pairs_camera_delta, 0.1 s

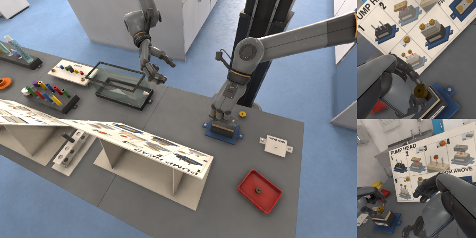R -42 -174 643, 80 55 23, -41 80 -44, 62, tips 17 7 124, 27 86 124, 6 86 124, -13 40 66. L 145 -17 622, 10 51 85, 56 -74 38, 14, tips 17 -25 123, 25 -67 124, 6 -44 72, -13 -40 64. Base. Camera 1420, -8 -53 -85

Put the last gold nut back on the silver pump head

R: position x=+0 y=+0 z=+0 grip=+1 thumb thumb_x=+0 thumb_y=+0 thumb_z=+0 index index_x=+0 index_y=+0 index_z=+0 middle middle_x=+0 middle_y=+0 middle_z=+0 ring ring_x=+0 ring_y=+0 ring_z=+0 | L: position x=-1 y=-1 z=+0 rotation rx=-3.4 ry=-14.6 rz=-24.3 grip=+10 thumb thumb_x=+0 thumb_y=+7 thumb_z=+0 index index_x=+1 index_y=-7 index_z=+0 middle middle_x=+0 middle_y=+0 middle_z=+2 ring ring_x=+0 ring_y=+0 ring_z=+2 | base forward=+0 left=+0 turn_left=+0.0
